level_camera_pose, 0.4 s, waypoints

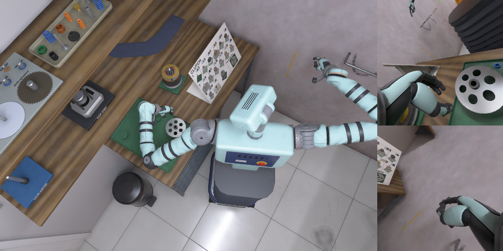R 564 1188 735, 1 97 26, 3 -26 97, 0, tips 28 65 80, 24 92 102, 4 34 54. L -246 1423 602, 1 100 1, -90 1 -44, 29, tips 13 -18 105, 20 -59 105, 5 -59 105. Base. Camera 2351, -8 93 35, 100 8 0
R641797434501597526503474597000t500500500i500500500m500500500 L438856400501600501410501456029t500500500i500500500m500500500 B500500500

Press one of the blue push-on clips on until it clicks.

R641797434501597526503474596000 L437865380501600500401500486026t500497500m500501500
